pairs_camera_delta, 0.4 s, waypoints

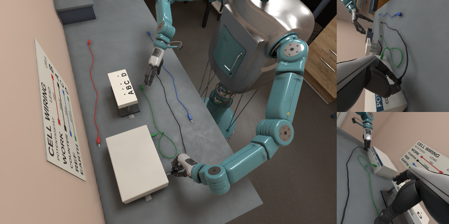R -71 -167 909, -19 74 65, -34 57 -75, 96, tips 15 -12 123, 21 106 124, 4 106 125. L 27 242 768, -50 59 64, 39 81 -44, 1, tips 15 -35 124, 17 -57 125, 6 -45 63. Base. Camera 1711, 6 -50 -87

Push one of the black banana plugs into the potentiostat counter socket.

R: position x=+0 y=-1 z=+0 thumb thumb_x=+0 thumb_y=+0 thumb_z=+0 | L: position x=-2 y=+0 z=+0 rotation rx=+6.3 ry=-1.8 rz=+0.0 grip=-1 thumb thumb_x=+2 thumb_y=-14 thumb_z=-4 index index_x=+1 index_y=+14 index_z=-5 middle middle_x=+0 middle_y=+0 middle_z=+0 | base forward=+0 left=-1 turn_left=+0.0
